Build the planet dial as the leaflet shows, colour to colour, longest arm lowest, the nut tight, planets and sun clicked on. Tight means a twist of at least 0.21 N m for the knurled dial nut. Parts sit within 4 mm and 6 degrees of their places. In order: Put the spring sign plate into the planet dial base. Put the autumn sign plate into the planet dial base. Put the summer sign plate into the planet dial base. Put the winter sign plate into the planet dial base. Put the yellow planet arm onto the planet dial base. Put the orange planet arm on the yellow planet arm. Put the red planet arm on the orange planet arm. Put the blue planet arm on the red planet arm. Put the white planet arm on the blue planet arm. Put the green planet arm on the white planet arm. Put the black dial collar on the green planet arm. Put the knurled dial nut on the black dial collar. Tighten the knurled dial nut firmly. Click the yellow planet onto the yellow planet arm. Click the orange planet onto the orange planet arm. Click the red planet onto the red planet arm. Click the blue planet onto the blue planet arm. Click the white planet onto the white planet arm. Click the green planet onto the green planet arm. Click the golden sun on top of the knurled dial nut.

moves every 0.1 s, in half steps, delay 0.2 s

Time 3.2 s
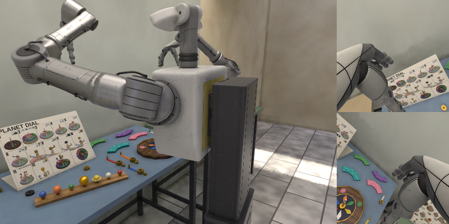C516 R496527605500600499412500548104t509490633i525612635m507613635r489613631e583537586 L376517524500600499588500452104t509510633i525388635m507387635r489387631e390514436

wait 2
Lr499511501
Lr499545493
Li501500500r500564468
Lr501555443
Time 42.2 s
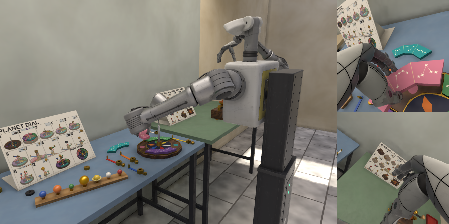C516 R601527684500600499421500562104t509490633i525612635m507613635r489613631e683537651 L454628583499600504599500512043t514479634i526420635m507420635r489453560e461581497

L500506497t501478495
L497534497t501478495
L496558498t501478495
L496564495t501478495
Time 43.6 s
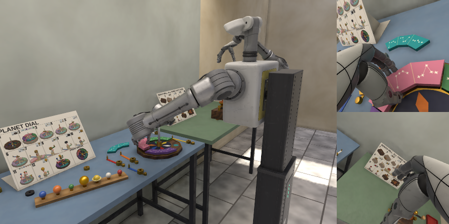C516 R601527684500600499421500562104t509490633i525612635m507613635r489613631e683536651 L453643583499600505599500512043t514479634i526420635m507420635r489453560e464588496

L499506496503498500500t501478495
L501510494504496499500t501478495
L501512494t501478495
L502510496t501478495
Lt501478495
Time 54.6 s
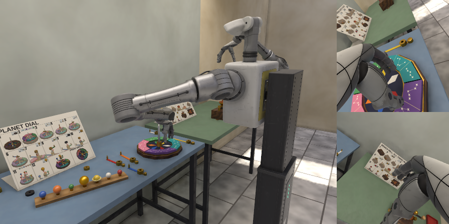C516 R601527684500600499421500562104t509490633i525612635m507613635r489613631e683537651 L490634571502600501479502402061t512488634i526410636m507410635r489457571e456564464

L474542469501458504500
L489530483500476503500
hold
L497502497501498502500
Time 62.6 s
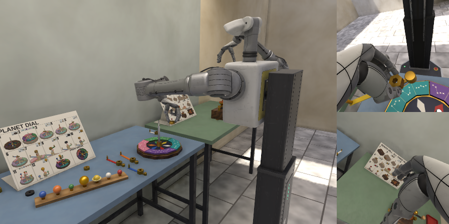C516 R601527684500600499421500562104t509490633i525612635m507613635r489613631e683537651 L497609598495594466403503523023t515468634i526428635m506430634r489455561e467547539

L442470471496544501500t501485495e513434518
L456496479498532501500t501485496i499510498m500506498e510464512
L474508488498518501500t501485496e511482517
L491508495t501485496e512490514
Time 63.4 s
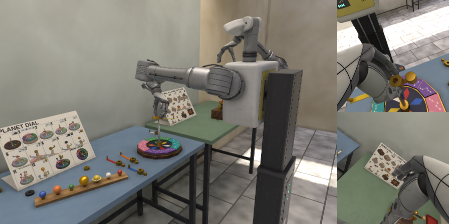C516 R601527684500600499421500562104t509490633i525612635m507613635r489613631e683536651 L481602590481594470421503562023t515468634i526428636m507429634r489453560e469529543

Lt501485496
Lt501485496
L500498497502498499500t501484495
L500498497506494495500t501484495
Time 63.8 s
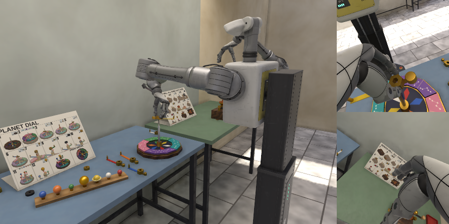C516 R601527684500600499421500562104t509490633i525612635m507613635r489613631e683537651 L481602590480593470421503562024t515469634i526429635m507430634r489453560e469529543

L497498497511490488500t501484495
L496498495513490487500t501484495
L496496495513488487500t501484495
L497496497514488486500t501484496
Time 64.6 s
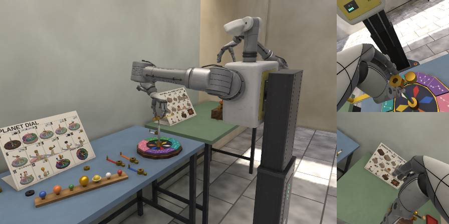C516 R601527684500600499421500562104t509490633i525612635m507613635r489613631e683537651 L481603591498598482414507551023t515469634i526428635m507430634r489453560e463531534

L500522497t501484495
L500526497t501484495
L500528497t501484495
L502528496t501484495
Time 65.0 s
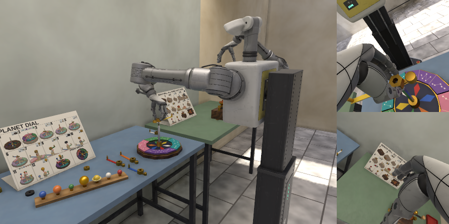C516 R601527684500600499421500562104t509490633i525612635m507613635r489613631e683537651 L480608591498599483414507551023t515469634i526428635m507430634r489453560e463534534

L500526497t501484495
L500528497t500484496
L502530496t500485496e506516511
L499522496t500486496
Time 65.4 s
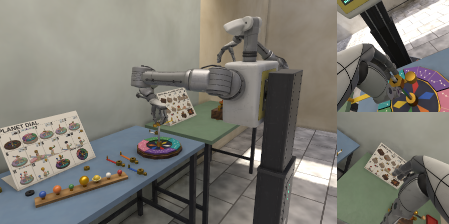C516 R601527684500600499421500562104t509490633i525612635m507613635r489613631e683537651 L481615591498599483414507551023t516468634i526428636m507429634r489453560e464539535

Lt500485496
Lt500485496
Lt500486496
L500496497498500501500t500486496m500505498
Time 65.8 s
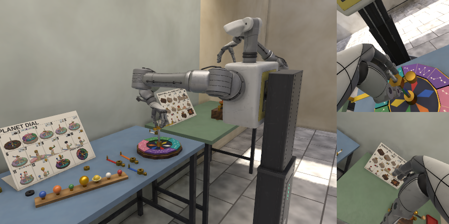C516 R601527684500600499421500562104t509490633i525612635m507613635r489613631e683537651 L481618591498599483414507551023t516468634i526428635m507429634r489453560e464540536

L500496497495502507500t500488496
L502498499491502510500t500489497i499509498m500504499
L502498499487500513500t500490497
L502498499486500514500t500490498m500503499
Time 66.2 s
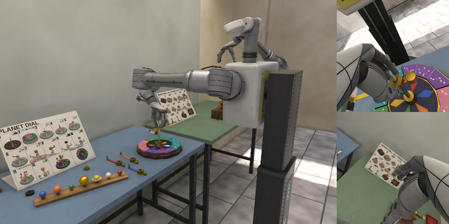C516 R601527684500600499421500562104t509490633i525612635m507613635r489613631e683537651 L481618591494598480414506551023t516468634i526428636m506429634r489453560e465539538

L503498500486500514500t499490498
L502498499487502513500t499490498
L500498497494502508500t499491497
L500498497498500504500t499491497
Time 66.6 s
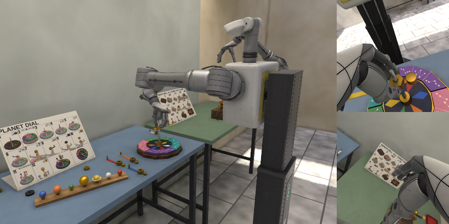C516 R601527684500600499421500562104t509490633i525612635m507613635r489613631e683537651 L481618591486595471414503551024t515468634i526428636m506429634r489453560e469539543

Lt499491497
Lt499491498i498508498
L499502496t500489497i498509497m501504499
L499522496t500486496i498511497m501505499
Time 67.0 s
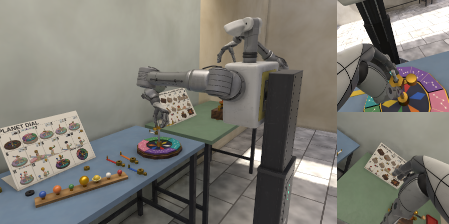C516 R601527684500600499421500562104t509490633i525612635m507613635r489613631e683537651 L481618591484594469414502551024t515469634i526428636m506429634r489453560e470539544

L497546497t500485496e513532515
L497560497t500485496e516540516
L500558497t500486496m500506498e517540517
L499558496t500486496e516544513
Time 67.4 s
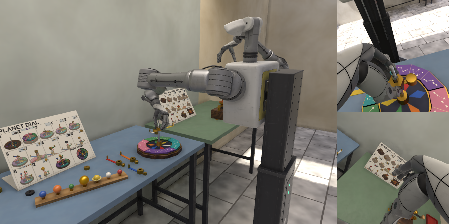C516 R601527684500600499421500562104t509490633i525612635m507613635r489613631e683536651 L481626592484594469414502551023t516468634i526428636m507429635r489453560e471544545

L499554496t500486496e517540514
L499542496t500486496
L500526497t500487496
L499514496t500486496
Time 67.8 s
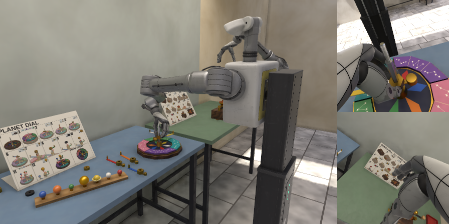C516 R601527684500600499421500562104t509490633i525612635m507613635r489613631e683536651 L481638592484594469414502551023t516468634i526428636m507429635r489453560e474552547

L500506497t500487496
Lt500486496
Lt500486496
Lt500486496
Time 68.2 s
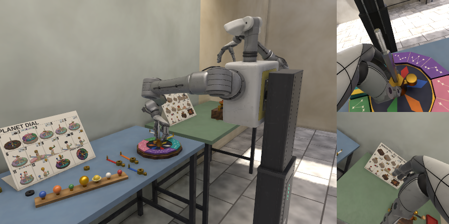C516 R601527684500600499421500562104t509490633i525612635m507613635r489613631e683536651 L481640592484594469414502551023t516468634i526428636m507429635r489453560e474553548

Lt499486496
Lt499486496
L497500497500494500500t499486496i498512496
L497500497500490500500t499487496
L497500497500492500500t499487496
Lt499487497
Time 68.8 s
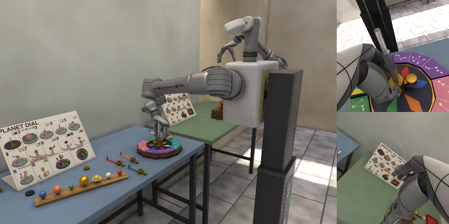C516 R601527684500600499421500562104t509490633i525612635m507613635r489613631e683536651 L481640592485594468412502548023t516468634i526428635m507429635r489453560e474554547

L500498497t499487497
Lt499487497
L500500497t500490497i498509498m500505498
Lt500496499i499503499m500502499
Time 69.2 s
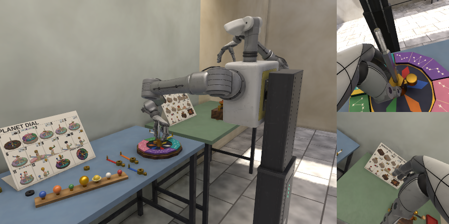C516 R601527684500600499421500562104t509490633i525612635m507613635r489613631e683536651 L481640592486594468411502546023t516468634i526428635m507429635r489453560e474554547

Lt500501500i500499500m500499500
hold
Lt500501500m500499500
Lt500501500i500499500m500498500
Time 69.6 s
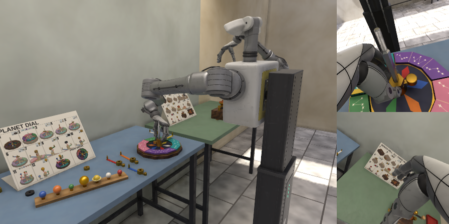C516 R601527684500600499421500562104t509490633i525612635m507613635r489613631e683536651 L481640592486594468411502546026t515469634i526426636m507428635r489453560e474554547

Lt499503500i500498500m500496500
Lt499507500i500493500m500493501r500501503
Lt499507500i500495500r500503506
Li500497500r500503507
Lr500502507
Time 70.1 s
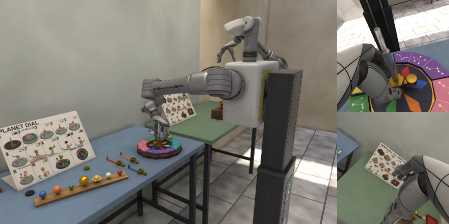C516 R601527684500600499421500562104t509490633i525612635m507613635r489613631e683536651 L481640592486594468411502546035t515474634i526422636m507423635r489454562e474554547

Lt500501500r500501505
L500492497t500502500i499500500
L499456496t500503500i499499500m500498500r500500502
L499416496500504500500e486444496
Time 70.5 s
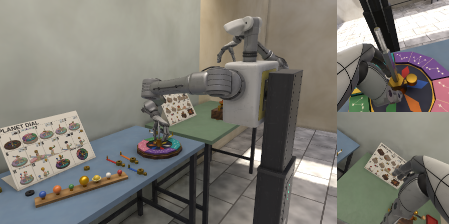C516 R601527684500600499421500562104t509490633i525612635m507613635r489613631e683537651 L481640592486594468411502546040t514477634i526420636m507421636r489457570e474554547

L498390491500526500500i500499500e488422495
L495382481502548499500e488418495
L486386465502564499500e491400489
L474402446500572500500e495384481
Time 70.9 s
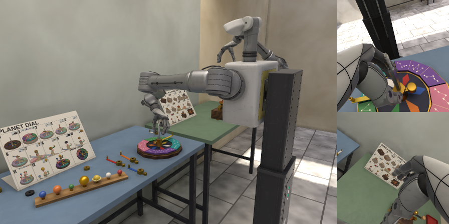C516 R601527684500600499421500562104t509490633i525612635m507613635r489613631e683537651 L480622591481594471418502557044t514480634i525419636m507419636r489457571e470538544

L451440429499576498500e488404463
L432482419497578497500e474448444
L422524422497580497500e465488436
L421552427499582498500e462510433
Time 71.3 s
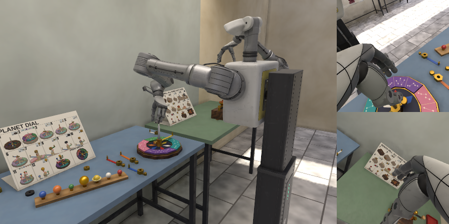C516 R601527684500600499421500562104t509490633i525612635m507613635r489613631e683537651 L472606579470594486459501591045t514480634i525419636m507419636r489457571e465519535

L428568430500582500500e464520431
L436572429500580500500
L445572428499576498500
L453572428499570498500
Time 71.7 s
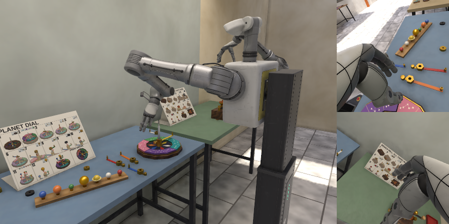C516 R601527684500600499421500562104t509490633i525612635m507613635r489613631e683537651 L453619563469595506524502597045t514480634i525419636m507419636r489457571e457522518

L463568437500560500500
L473564452501548502500
L484556469501534502500
L493546480500522500500
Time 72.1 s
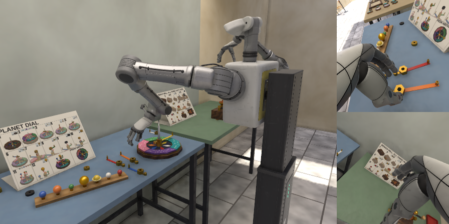C516 R601527684500600499421500562104t509490633i525612635m507613635r489613631e683537651 L445632552475595517561502580045t514480634i525419636m507419636r489457571e452528503

L497526490
hold
L500500497
hold
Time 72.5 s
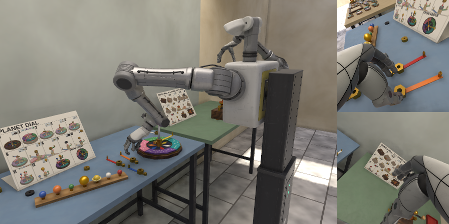C516 R601527684500600499421500562104t509490633i525612635m507613635r489613631e683537651 L444640549477595520571502571045t514480634i525419636m507419636r489457571e452532501

hold
hold
L502520499
L503540497
L502548496
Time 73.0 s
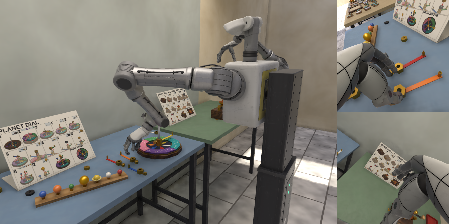C516 R601527684500600499421500562104t509490633i525612635m507613635r489613631e683537651 L444643549477595520571502571045t514480634i525419636m507419636r489457571e452533501

L500542497503502500500
L500532497
L502522496t500498500i500502500m500502500
L500512497500500500500t501494500i500506500m500506500
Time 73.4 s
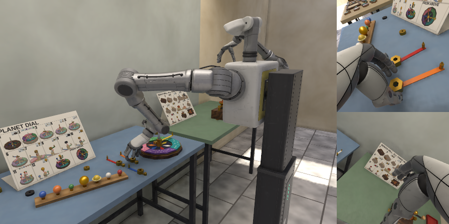C516 R601527684500600499421500562104t509490633i525612635m507613635r489613631e683537651 L444651549477595521571502570045t514480634i525419636m507419636r489457571e452540503

L502504499t501491500i500509500m500509500
Lt502490500i500511500m500511500
L500500497t502490500i500506500m500506500
Lt500501500i500501500
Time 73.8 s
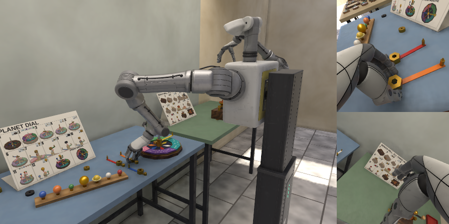C516 R601527684500600499421500562104t509490633i525612635m507613635r489613631e683537651 L444653549477595520571502570029t515472634i526427636m507427636r489457571e452542504

Lt500495498i499503498m500503498r500500499
L500500497t501488496i499507497m500506497r500500497
L502492499t502482495i499509497m500508497
L503478500500498500500t501483495r500500497
L512448511500492500500t501486497i499507499m499506498r500500497
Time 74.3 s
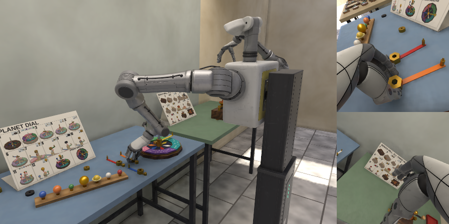C516 R601527684500600499421500562104t509490633i525612635m507613635r489613631e683537651 L444653549478595520571502570026t515471634i525429635m507429635r489457569e452542503

L524422522500484500500t501488497r500500497
L536408537500478500500t501486497r500500497
L547406550500472500500t501484496i499509498m500507498r500499497
L551408559500470500500t501484496r500499497
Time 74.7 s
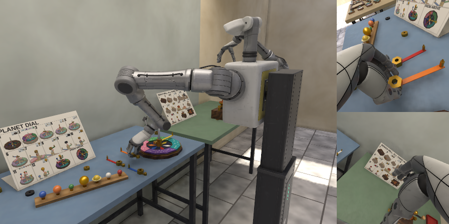C516 R601527684500600499421500562104t509490633i525612635m507613635r489613631e683537651 L447641552476595519565502576026t515471634i525429636m506429635r489457566e453532507

L554410562500470500500t501484495r500499497
L557412562500468500500t501484495m500507497
L561414564499468498500t501484495r500499498
L562416568499468498500t501484496
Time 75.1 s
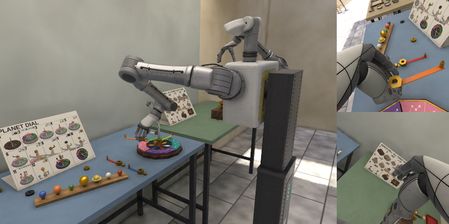C516 R601527684500600499421500562104t509490633i525612635m507613635r489613631e683537651 L458622565472595514547501588025t515470634i526429636m507429635r489455562e458522520

L563422570499470498500t501484496r500498499e549462581
L561432567500474500500t501484496e561446582
L554444562500476500500t501484496e560452572
L544468549500482500500t501484496
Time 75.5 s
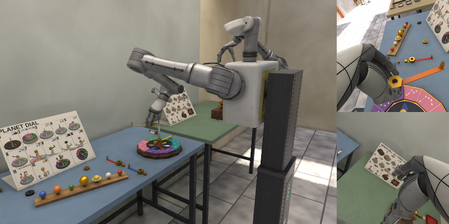C516 R601527684500600499421500562104t509490633i525612635m507613635r489613631e683536651 L471605579471595507526502596025t515470634i526429636m507429635r489454560e468512536

L534494534500488500500t501484496
L518508516500494500500t501484496
L505510503t501484496
L500506497502500499500t501484496
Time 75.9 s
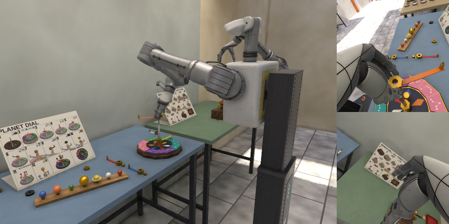C516 R601527684500600499421500562104t509490633i525612635m507613635r489613631e683536651 L480601589470595502514502599025t515471634i526429636m507429635r489453560e474511545

Lt501484496
L502498496t501484495
Lt501484495
Lt501484495
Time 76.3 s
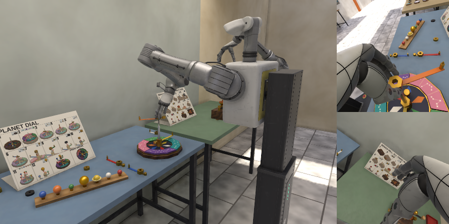C516 R601527684500600499421500562104t509490633i525612635m507613635r489613631e683536651 L480602589470595503514502599025t515471634i526429636m507429635r489453560e474512545

L500498497t501484496
Lt501484496
L502500496502498506500t501484496
L503500497502498512500t501484496
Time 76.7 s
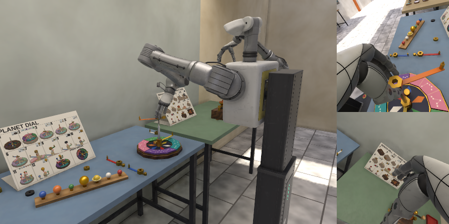C516 R601527684500600499421500562104t509490633i525612635m507613635r489613631e683536651 L480602589470595503514501599025t515471634i526429636m507429635r489453560e474512545

L504500499500498513500t501484496
L506500498500496513500t501484496m499506498
L503504497t501484495
L502512496t501484495
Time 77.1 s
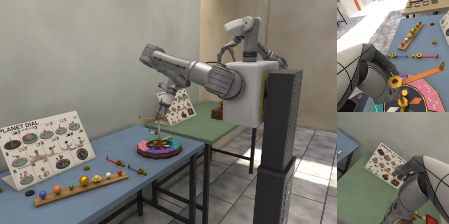C516 R601527684500600499421500562104t509490633i525612635m507613635r489613631e683536651 L481603590462593503512502599025t515471634i526429636m507429635r489453560e476512547

L499518496t501484495
L499524496t501484496
L500526497t501484496i499509497
L502528496t501484496e505520512
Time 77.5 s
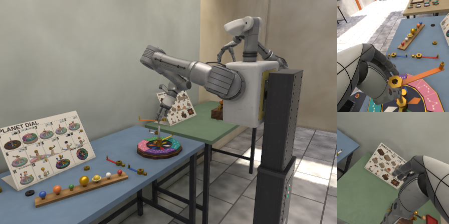C516 R601527684500600499421500562104t509490633i525612635m507613635r489613631e683536651 L480607590461592503512502599025t515470634i526429636m507429635r489453560e476515548

L502528496t501484496e506520513
L502528496t501484495
L499536496t501484496
L497548497t501484496
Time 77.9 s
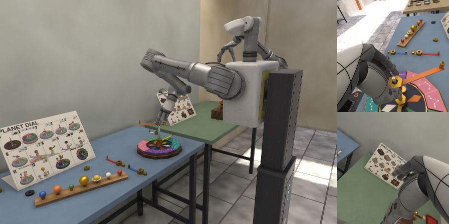C516 R601527684500600499421500562104t509490633i525612635m507613635r489613631e683536651 L481615589461592502512502599025t515470634i526429635m507429635r489453560e477520550

L499556498t500485496
L500556500t500485496
L499556498t500485496e509540514
L499552498t500485496m500507498
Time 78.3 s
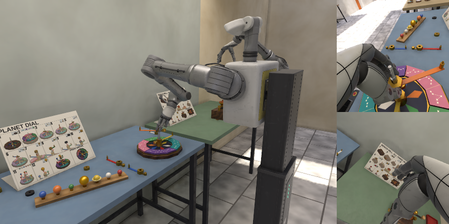C516 R601527684500600499421500562104t509490633i525612635m507613635r489613631e683536651 L480625589461592502511502599025t515470634i526429635m506429635r489453560e477529552

L500538497t500485496
L502524496t500485496
L500512497t500485496
L500506497t500485496
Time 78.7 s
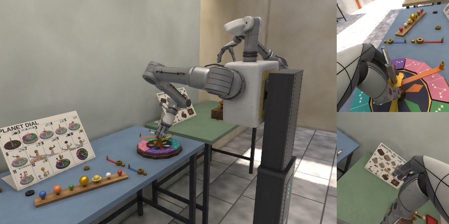C516 R601527684500600499421500562104t509490633i525612635m507613635r489613631e683536651 L481635589461592502512502599025t515470634i526429635m507429635r489453560e478535553

Lt500485496
Lt500485496
Lt500485496
Lt500485496
Lt500488497i499507498m500505498
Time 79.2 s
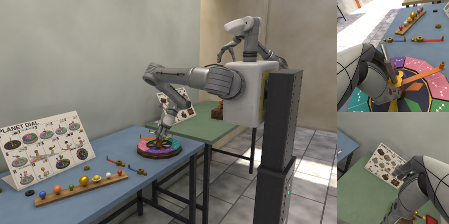C516 R601527684500600499421500562104t509490633i525612635m507613635r489613631e683536651 L481635589461592503512502599026t515471634i526428635m507428635r489453560e478536554

Lt500496499i500502499m500502499
Lt500501500i500499500m500499500
hold
Lt500501500i500499500m500499500
Li500499500m500499500
L500500497t500503500i500497500m500497500
Lt499506500i500494500m500494500r500501503
Lr500501506
Lt499503500
L500490497r500501506
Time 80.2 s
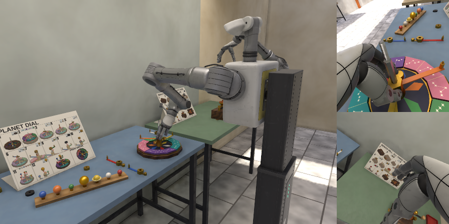C516 R601527684500600499421500562104t509490633i525612635m507613635r489613631e683536651 L480636589461592503512502599039t514477634i526422636m507422635r489454563e478536554

L502454499t500502500i500498500m500498500r500502505
L502412499r500502504
L503382497500504500500e496412483
L502372496499510498500r500500501e500406482
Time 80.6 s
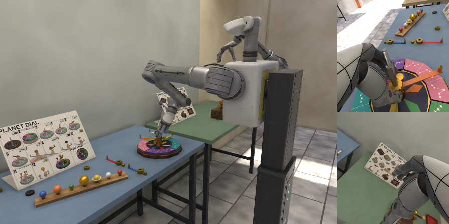C516 R601527684500600499421500562104t509490633i525612635m507613635r489613631e683536651 L481626590461592503512502599043t514479634i526420636m507419635r489456570e477529552

L502368496499512498500r500500501e502404475
L503368497499512498500e508404472
L502368496499512498500e524394475
L502368496497514497500e527394470
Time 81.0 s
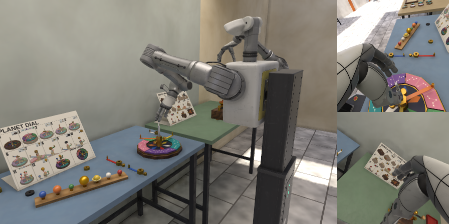C516 R601527684500600499421500562104t509490633i525612635m507613635r489613631e683536651 L481599590463593506520501598044t514479634i526419636m507419635r489456571e477508546

L505370493497514497500e522410464
L508372491499516498500e518422459
L511374488499516498500e536412459
L515378487497516497500e545410460
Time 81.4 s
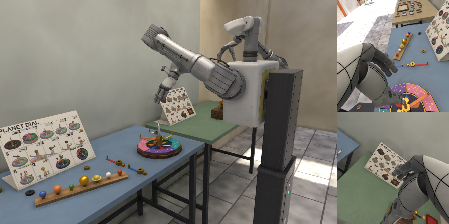C516 R601527684500600499421500562104t509490633i525612635m507613635r489613631e683536651 L482571589465593510531501595044t514479634i526419636m507419635r489457571e481487537

L530390486497516497500e540428464
L540422482499516498500
L534504482499514498500
L523584486499514498500e486532527
